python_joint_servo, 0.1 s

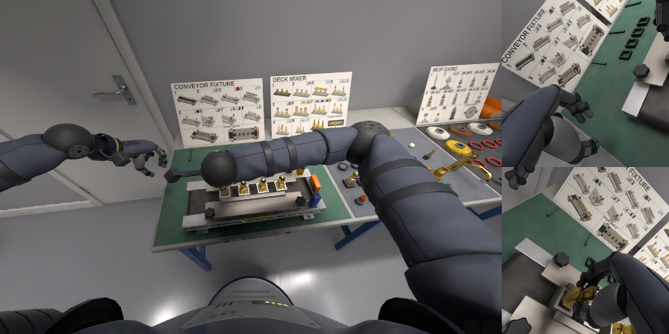R joints 84 7 -93 112 46 -94 97, 434 90 152, 0 0 -100, 99 14 0, 20, tips 15 28 125, 24 63 126, 7 63 125, -10 42 56, -22 42 51. L joints 93 82 -98 121 77 -50 19, 476 310 174, 0 -1 -100, -91 42 0, 30, tips 15 -24 124, 24 -69 126, 6 -69 126, -10 -40 66, -21 -39 59. Torso joints 695. Base. Head 0 50. Camera 127 0 599, 64 0 -77, 0 -100 0
right.servo_j([1.459, 0.117, -1.619, 1.960, 0.806, -1.638, 1.686])
right.gripper.move(0.020)
right.move_thumb(0.015, 0.028, 0.125)
right.move_index(0.024, 0.063, 0.126)
right.move_middle(0.007, 0.063, 0.125)
right.move_ring(-0.010, 0.042, 0.056)
right.move_little(-0.022, 0.042, 0.051)
left.servo_j([1.624, 1.432, -1.707, 2.115, 1.345, -0.869, 0.327])
left.gripper.move(0.030)
left.move_thumb(0.015, -0.024, 0.124)
left.move_index(0.024, -0.069, 0.126)
left.move_middle(0.006, -0.069, 0.126)
left.move_ring(-0.010, -0.040, 0.066)
left.move_little(-0.021, -0.039, 0.059)
torso.move(0.695)
base.move(0.000, 0.000, 0.000)
head.move(0.000, 0.874)

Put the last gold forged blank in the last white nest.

right.servo_j([1.453, 0.112, -1.623, 1.954, 0.800, -1.638, 1.690])
right.gripper.move(0.005)
right.move_thumb(0.017, 0.051, 0.117)
right.move_index(0.022, 0.051, 0.122)
right.move_middle(0.005, 0.052, 0.121)
right.move_ring(-0.011, 0.042, 0.057)
left.move_little(-0.022, -0.039, 0.059)
